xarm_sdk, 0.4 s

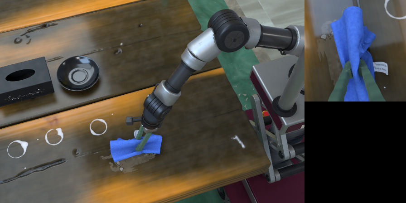R 48 675 782, -1 27 -96, 100 0 -1, 6. Camera -688 908 2354, 49 -19 -85, -32 -95 2
arm.set_servo_cartesian([48.4, 675.3, 782.4, -179.6, -15.6, 89.9])
arm.set_gripper_position(49)

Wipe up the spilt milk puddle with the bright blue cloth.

arm.set_servo_cartesian([47.9, 662.6, 779.4, -179.7, -15.2, 90.0])
arm.set_gripper_position(63)
